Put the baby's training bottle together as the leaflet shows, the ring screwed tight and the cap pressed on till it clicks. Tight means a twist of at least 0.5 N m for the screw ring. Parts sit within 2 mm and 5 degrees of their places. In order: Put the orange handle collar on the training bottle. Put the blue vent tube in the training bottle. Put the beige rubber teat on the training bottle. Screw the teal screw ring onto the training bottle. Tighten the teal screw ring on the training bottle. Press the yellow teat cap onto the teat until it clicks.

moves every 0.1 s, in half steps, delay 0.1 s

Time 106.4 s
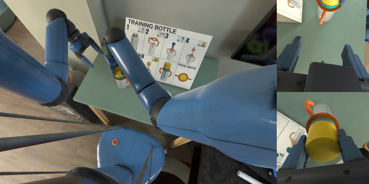C565 R475655350495599509415500447056e522602275 L447652363549584478459500409079e432605296

R501514498
R501512498
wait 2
R504514498
hold
R502518497
hold
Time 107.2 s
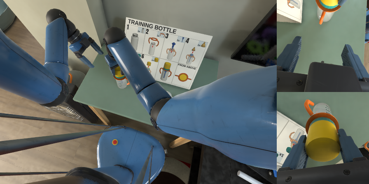C565 R475655350494599510415500447056e522602276 L447652363549584478459500409079e432605296

hold
hold
R504516498
R504512498
R502508497
R502504497
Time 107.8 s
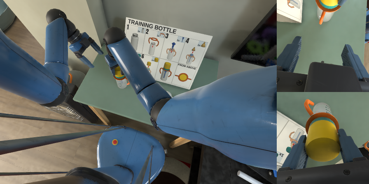C565 R475655350494599510415500447056e522602276 L447652363549584478459500409079e432605296

R503502495
R503498495
R503494495
R502494497
R502496497
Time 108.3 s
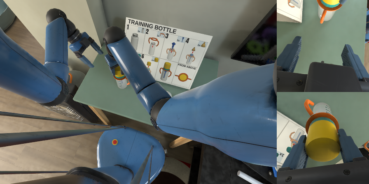C565 R475654350495599509415500447056e522602275 L447652363550584478459500409079e432605296

hold
hold
hold
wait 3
R499500497
hold
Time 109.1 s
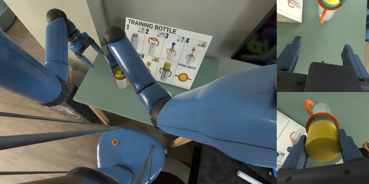C565 R475654350495599509415500447056e522602275 L447652363549584478459500409079e432605296

hold
R502500497
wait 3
R502502497
R502504497
R501506498
R501506498
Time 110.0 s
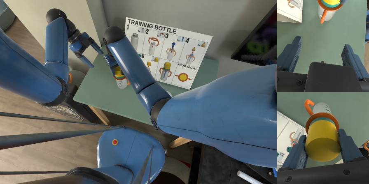C565 R475654350495599509415500447056e522602275 L447652363549584478459500409079e432605296

R501506498
hold
hold
R502502497500500500529
hold
hold
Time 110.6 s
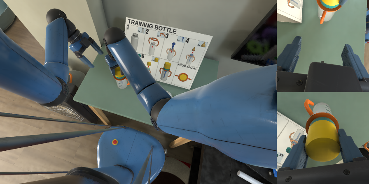C565 R475655350495599509415500447056e522602275 L447652363549584478459500409079e432605296

hold
hold
hold
hold
hold
R500492496
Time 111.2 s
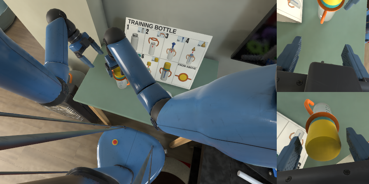C565 R475655350495599509415500447085e522602275 L447652363549584478459500409079e432605296

R501480494
R504466493
R505458491
R511458485
R519466479
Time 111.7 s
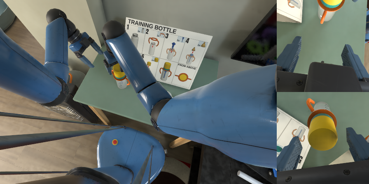C565 R476647349495599509415500447085e522602275 L447652363550584478459500409079e432605296

R530478471
R539488465
R543494460
R544496456
R543498458
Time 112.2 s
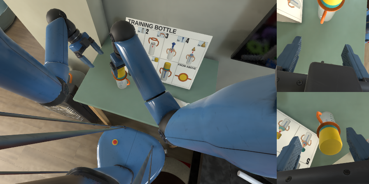C565 R485642340494599509415500447085e527604267 L447652363550584478459500409079e432605296

R544500459
R545500461
R540498466
R529498473
R519500483
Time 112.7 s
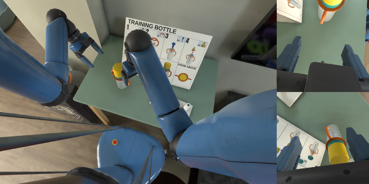C565 R496640330494599509415500447085e534606255 L447652363550584478459500409079e432605296

R510502490
hold
hold
hold
hold
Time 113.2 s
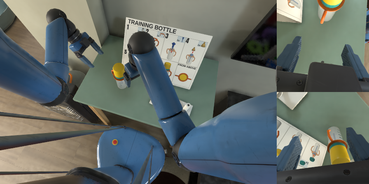C565 R498640329495599509415500447085e536606252 L447652363550584478459500409079e432605296

hold
hold
hold
hold
hold
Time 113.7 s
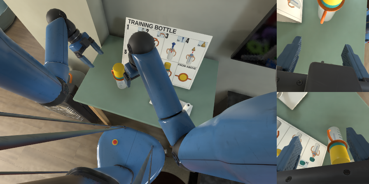C565 R498640329495599509415500447085e536606252 L447652363549584478459500409079e432605296

hold
hold
hold
hold
hold
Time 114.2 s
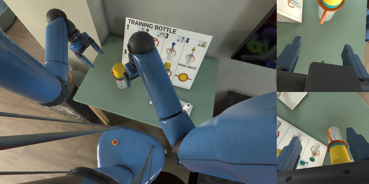C565 R498640329495599509415500447085e536606252 L447652363549584478459500409079e432605296

done
